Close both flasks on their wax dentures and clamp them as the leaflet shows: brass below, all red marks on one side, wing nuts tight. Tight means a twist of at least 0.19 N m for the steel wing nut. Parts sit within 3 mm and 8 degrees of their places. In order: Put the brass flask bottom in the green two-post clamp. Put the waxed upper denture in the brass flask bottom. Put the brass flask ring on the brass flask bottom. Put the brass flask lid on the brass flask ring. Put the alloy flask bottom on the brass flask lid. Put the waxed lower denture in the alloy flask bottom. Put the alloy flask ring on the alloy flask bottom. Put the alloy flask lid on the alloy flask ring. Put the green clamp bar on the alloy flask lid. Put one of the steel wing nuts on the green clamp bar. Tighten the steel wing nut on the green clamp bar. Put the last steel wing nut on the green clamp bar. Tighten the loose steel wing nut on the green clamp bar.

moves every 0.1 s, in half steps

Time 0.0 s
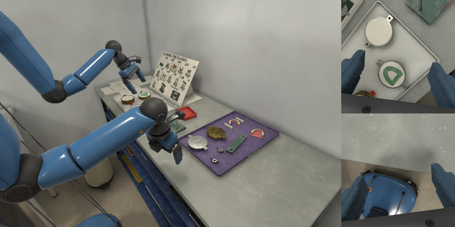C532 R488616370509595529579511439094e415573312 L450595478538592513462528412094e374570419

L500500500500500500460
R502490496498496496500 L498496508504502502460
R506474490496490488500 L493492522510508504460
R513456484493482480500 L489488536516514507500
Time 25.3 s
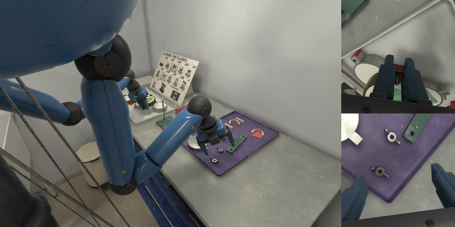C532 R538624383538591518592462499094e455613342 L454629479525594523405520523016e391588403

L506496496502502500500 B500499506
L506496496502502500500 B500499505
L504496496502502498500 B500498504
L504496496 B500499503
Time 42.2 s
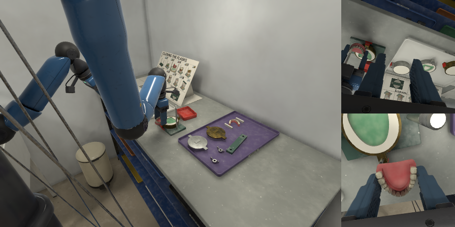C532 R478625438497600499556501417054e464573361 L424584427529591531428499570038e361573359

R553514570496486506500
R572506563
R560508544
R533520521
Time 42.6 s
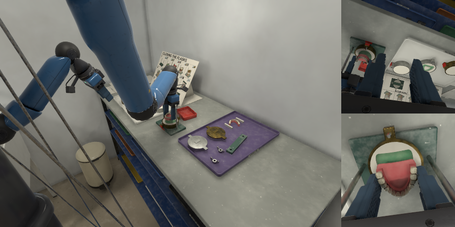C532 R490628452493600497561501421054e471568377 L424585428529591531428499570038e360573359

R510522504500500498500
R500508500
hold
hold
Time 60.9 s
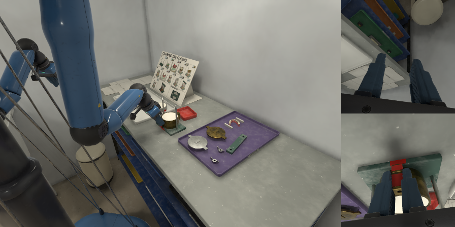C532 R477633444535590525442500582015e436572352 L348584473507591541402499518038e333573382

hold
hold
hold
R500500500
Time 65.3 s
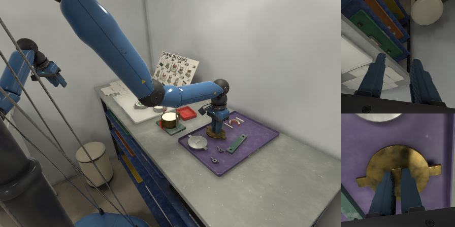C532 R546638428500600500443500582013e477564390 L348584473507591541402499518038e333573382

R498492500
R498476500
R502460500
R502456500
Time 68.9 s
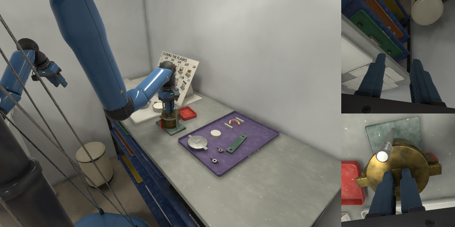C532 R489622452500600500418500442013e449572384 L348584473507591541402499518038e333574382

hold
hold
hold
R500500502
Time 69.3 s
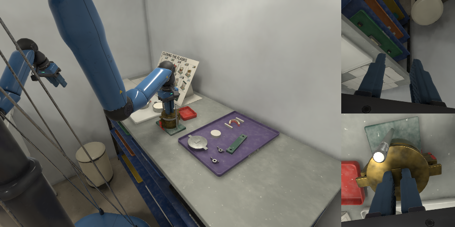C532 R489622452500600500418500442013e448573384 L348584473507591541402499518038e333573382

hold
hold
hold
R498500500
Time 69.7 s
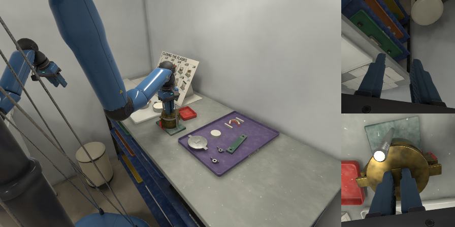C532 R489623452500600500418500442013e448572384 L348584473507591541402499518038e333573382

R496504500502500502500
R498512500
R500518498
R498512498
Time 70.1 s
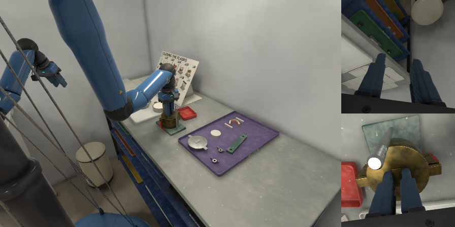C532 R489626452499600501418500442013e448573383 L348584473507591541402499518038e333573382

hold
hold
R500500500500500500520
hold
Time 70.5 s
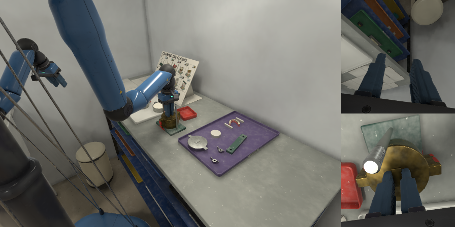C532 R489626452499600501418500442013e448573383 L348584473507591541402499518038e333573382

hold
hold
hold
hold
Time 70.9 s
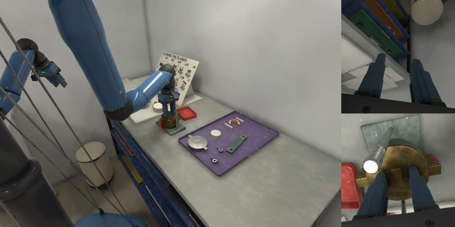C532 R489626452499600501418500442033e448573383 L348584473507591541402499518038e333573382

R500488500
R500468498
R488454500504494498500
R462452499510484496500
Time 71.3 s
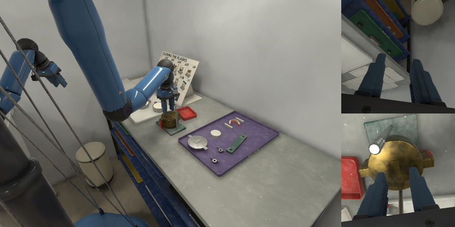C532 R487619452500600503421502439033e448573383 L348584473507591541402499518038e333573382

R436466496518474495500
R414490495524464491500
R402506498526460489500
R400508502527458487500
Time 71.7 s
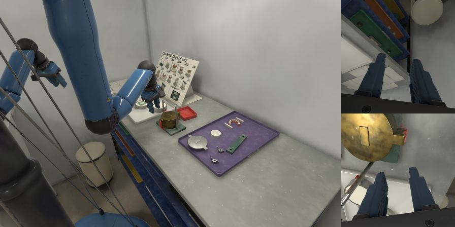C532 R467617452504598522441520422033e439574367 L348584473507591541402499518038e333574382

R401510512525454487500
R405512526521448487500
R410514543515444487500
R414514557509444486500
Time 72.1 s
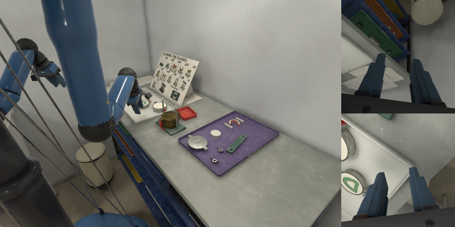C532 R447619458503593536478536409033e439573357 L348584473507591541402499518038e333573382

R421514569502442488500
R431514575496442488500
R445514582490444488500
R461514589482448487500
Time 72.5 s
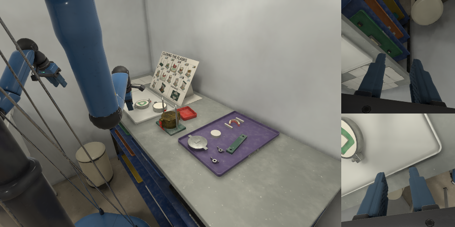C532 R433623475498595531522531407033e441574374 L348584473507591541402499518038e333574382

R479512589476454487500
R491510588472460489500
R497508582470464491500
R499506578472466495500
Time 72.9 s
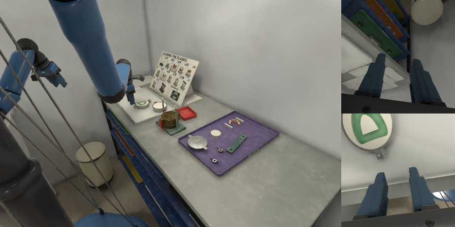C532 R431625495499600509552508415033e438567406 L348584473507591541402499518038e333573382

R500510562478472497500
R499520538486482497500
R499524516494492498500
hold
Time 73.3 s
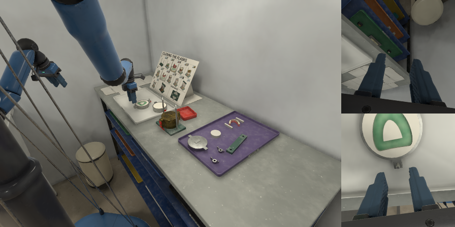C532 R431629502500600499561499421033e437557424 L348585473507591541402499518038e333573382

hold
hold
R500500500500500500500
hold
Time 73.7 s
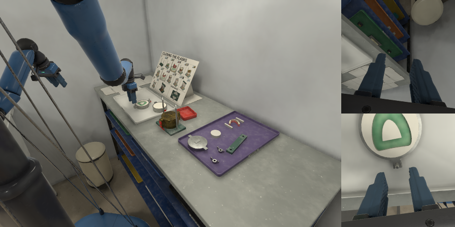C532 R431629502500600500561500421033e437557424 L348584473507591541402499518038e333573382

hold
R502518500
R502536500
R502544500
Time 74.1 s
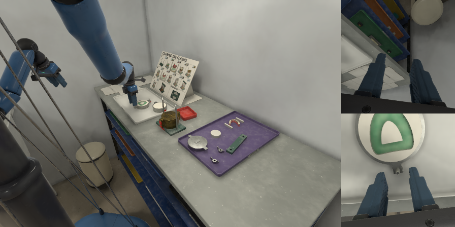C532 R431635502500600500561500421033e437556425 L348584473507591541402499518038e333574382

R502546500
R500538502
R500526500
R500512500
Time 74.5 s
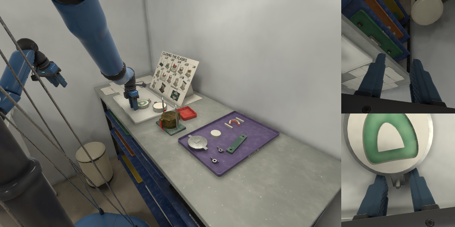C532 R431642503500600500561500421033e436553429 L348584473507591541402499518038e333573382

hold
hold
hold
hold
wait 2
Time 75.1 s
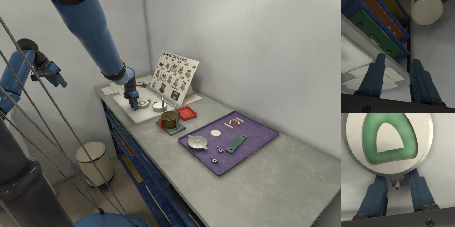C532 R431642503500600500561500421033e436553429 L348584473507591541402499518038e333573382

R498498498
hold
R500500498
hold
R500500500500500500466
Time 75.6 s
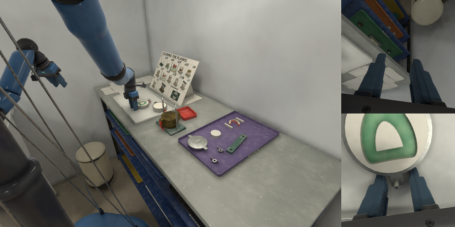C532 R431642502500600500561500421033e436553429 L348584473507591541402499518038e333573382

hold
hold
hold
hold
hold
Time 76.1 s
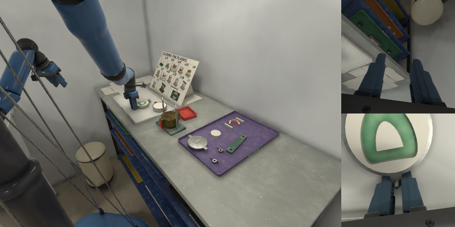C532 R431642502500600500561500421015e436553429 L348584473507591541402499518038e333573382

hold
hold
R500490500
R500472500
R502460500500500500500
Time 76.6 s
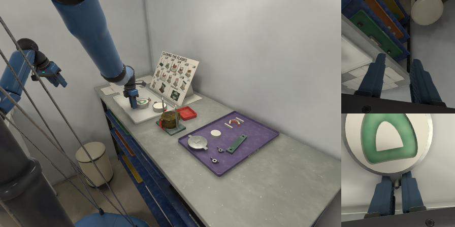C532 R431639502500600500561500421015e436554427 L348584473507591541402499518038e333574382

R500456500
R500466500
R500482500
hold
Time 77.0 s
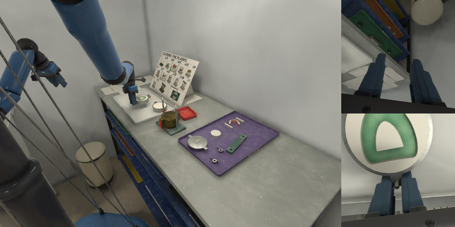C532 R431633502500600499561500421015e437556425 L348584473507591541402499518038e333573382

hold
R502496492506510500500
R503490482512524500500
R505486468516536501500
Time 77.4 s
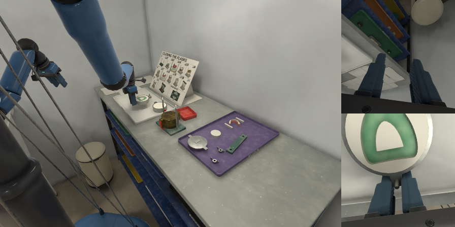C532 R431632500500600505551505414015e437560420 L348585473507591541402499518038e333574382

R507484462520544503500
R508484458522550507500
R508482460522552509500
R508482460522550511500
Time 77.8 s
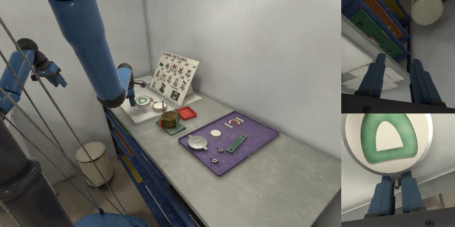C532 R433628491499598522514522403015e439569400 L348584473507591541402499518038e333574382

R510482460522548513500
R510482458519550515500
R512482458517552517500
R518484457513556519500
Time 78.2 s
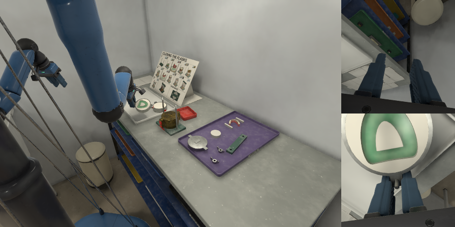C532 R436624481499593536472534410015e440573382 L348584473507591541402499518038e333574382

R524486455509558520500
R528488455503560522500
R532490457499560522500
R534490457499562520500
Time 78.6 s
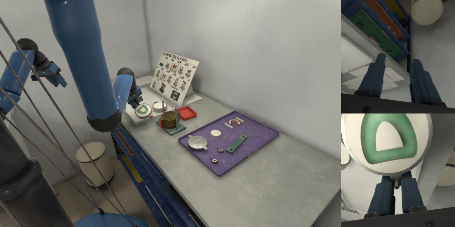C532 R442622472500592539429528435015e441574370 L348584473507591541402499518038e333573382

R534490455499562520500
R534490455497562520500
R532490457497562520500
R534492457497560520500
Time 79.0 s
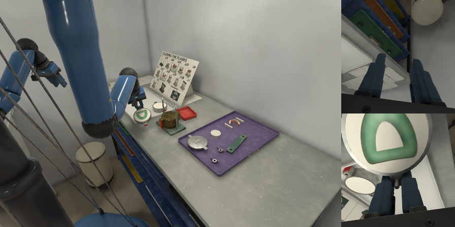C532 R450620462503593537404513476015e440573362 L348584473507591541402499518038e333573382

R536494457495560520500
R537496463491558518500
R541498468487556518500
R543500470485554517500
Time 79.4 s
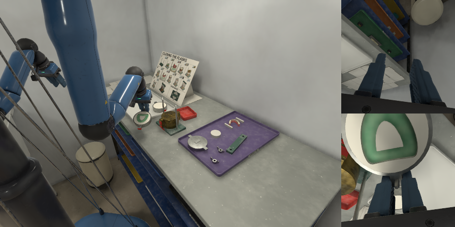C532 R459619454504596528402498520015e438573359 L348584473507591541402499518038e333573382

R541502472481552515500
R541504474479552515500
R543502474479552513500
R543502472480552509500
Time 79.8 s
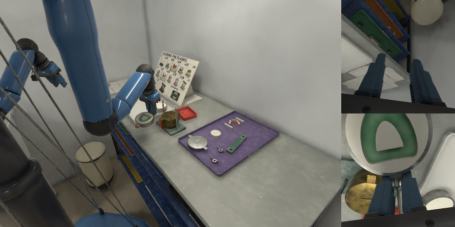C532 R468620448502599513419494558015e439574365 L348584473507591541402499518038e333573382

R545502476480552507500
R556500490482546505500
R570500511484536503500
R579502535490520504500
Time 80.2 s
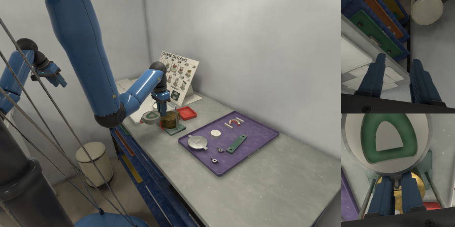C532 R482621448500600500441500581015e443574376 L348584473507591541402499518038e333573382

R582502551
R580500555
R570500549
R551502534
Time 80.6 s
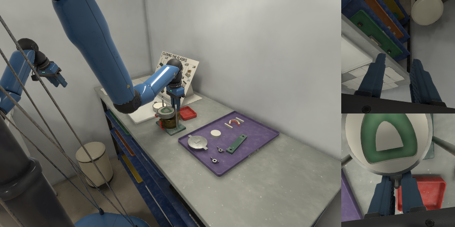C532 R499622459499600499442500582015e454570392 L348584473507591541402499518038e333573382

R529502521
R510500508
hold
hold
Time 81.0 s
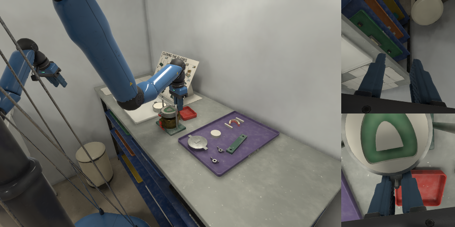C532 R501623461500600500442500581015e457569395 L348584473507591541402499518038e333573382

hold
R500504500
R502508500
R502510500
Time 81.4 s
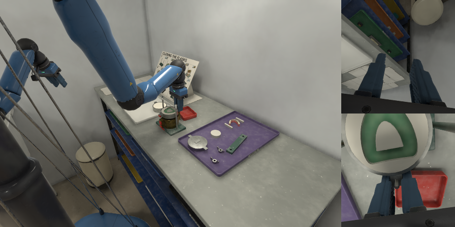C532 R502624461500600499442500581015e457569395 L348584473507591541402499518038e333574382

R500510500
hold
R498500498
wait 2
R500502500500498500518
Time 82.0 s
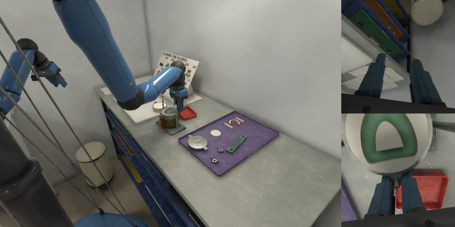C532 R502625461500600500442500581015e457569395 L348584473507591541402499518038e333573382

hold
hold
hold
hold
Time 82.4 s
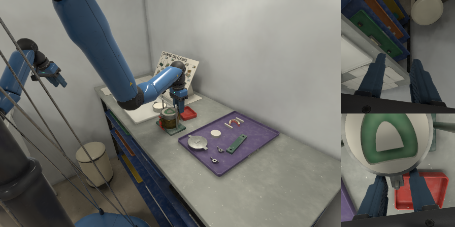C532 R502626461500600500441500581033e457569395 L348584473507591541402499518038e333574382

hold
R498494498
R498478498
R502458500500500498500
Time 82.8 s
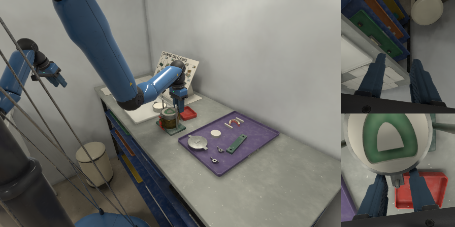C532 R501624461500600500441500581033e457569395 L348584473507591541402499518038e333574382

R510436500504498496500
R520422497508492492500
R532424493513488486500
R542430494517484481500
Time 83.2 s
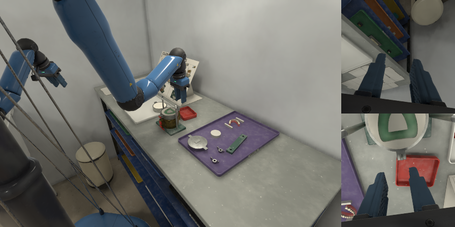C532 R506608460506600506437499578033e457569394 L348584473507591541402499518038e333573382

R548434492519482479500
R548434492519482477500
R550434492517482477500
R552436490513480476500
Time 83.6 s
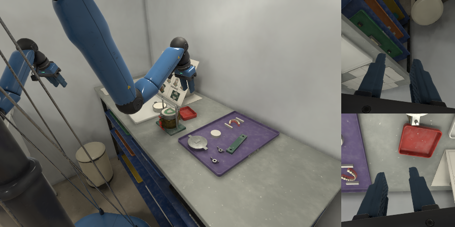C532 R517593459521595522427500568033e457570390 L348584473507591541402499518038e333573382

R561444486507478478500
R569454483499476480500
R571464479493474482500
R567474479491474486500
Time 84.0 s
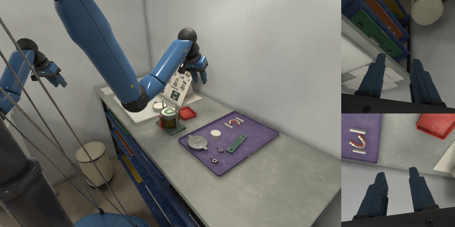C532 R531582455530591528416512553033e463569391 L348584473507591541402499518038e333573382

R553484484490480490500
R536488489492488492500
R518492495496494496500
hold
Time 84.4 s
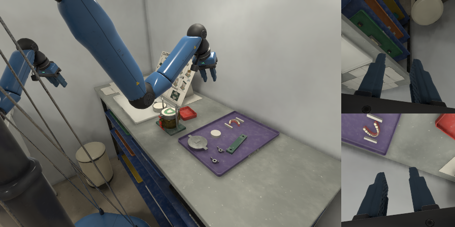C532 R540580452532591527411519542033e468567393 L348584473507591541402499518038e333573382

hold
hold
hold
R500502498 L500502500
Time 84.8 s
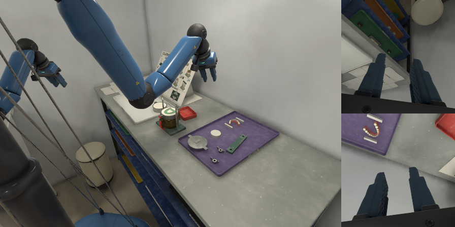C532 R540580452532591527411519542033e468567393 L348584473507591541402499518038e333573382

R500510498e498510500 L500510500e500510500
R500520500e500522500 L500520500e500524500
R498532500e500534500 L500530500e500534502
R500540500e498540500 L500540500e500538498
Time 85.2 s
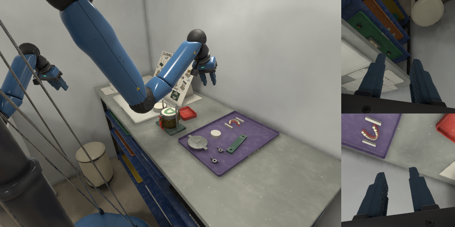C532 R540586452532591527411519542033e467571393 L348590473507591541402499518038e333578382

R500548500e496542498 L500550500e498540494
R500548500e496542498 L500548500e498540494
R500544500e498540498 L500544498e500540496
R500540500e500540500 L500540498e500540498
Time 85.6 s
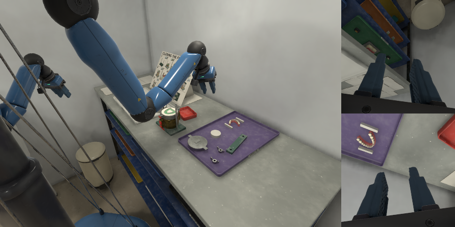C532 R540596452532591527411519542033e467581392 L348601473507591541402499518038e333587380

R500536500e500540500 L500536500e500540502
R500536500e500540500 L500536500e500540502
R500540500e500540500 L500540500e500540500
R500538500e500540500 L500540500e500540500
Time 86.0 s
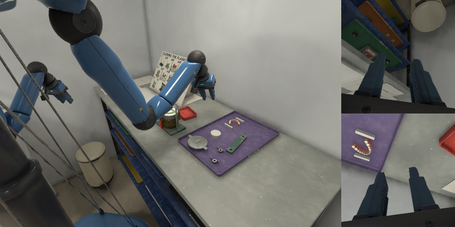C532 R540605452532591527411519542033e467590392 L348610473507591541402499518038e333596381

R500538500e500540500 L500538500e500540500
R500540500e500540500 L500540500e500540500
R498540500e500540500 L500540500e500540500
R500538500e500540500 L498538500e500540500
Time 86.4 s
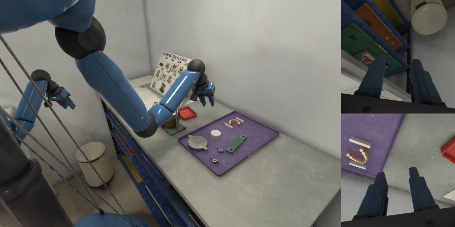C532 R540614452532591527411519542033e467599392 L348619473507591541402499518038e333605381

R500536500e500540500 L498536500e500540502
R500536498e500540500 L500538500e500540502
R500538500e500540500 L500540500e500540500
R500540500e500540500 L500540500e500540500
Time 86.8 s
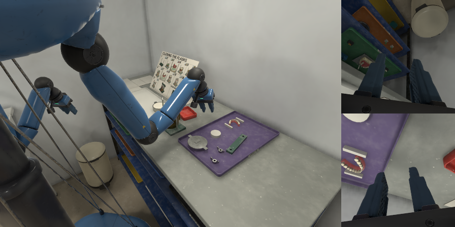C532 R540623452532591527411519542033e467608392 L348628473507591541402499518038e333614381

R500538500e500540500 L500536500e500540502
R500530500e502538502 L500530500e502540506
R500520500e504530504 L500520498e502532506
L500508498e500516504
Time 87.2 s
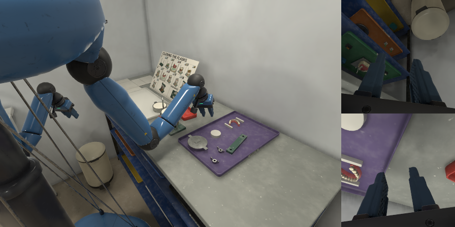C532 R540629452532591527411519542033e468616393 L348633473507591541402499518038e333622382

hold
L500500500
hold
hold
R514502497496496504490
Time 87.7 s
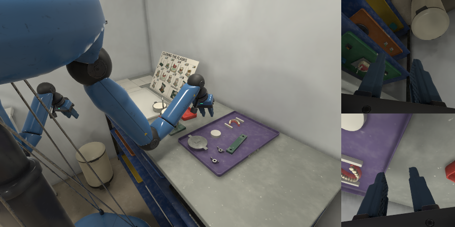C532 R540628452532591527411519542033e468616393 L348633473507591541402499518038e333623382

R532502493492492508500
R552502492488488512500
R566504489485484515500
R575504487483480515500
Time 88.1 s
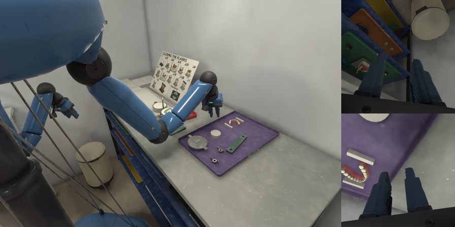C532 R551629450522595521406514532023e479610398 L348633473507591541402499518038e333623382

R577502485481480515500
R577500485481480515500
R577500485479480515500
R573502485481480513500
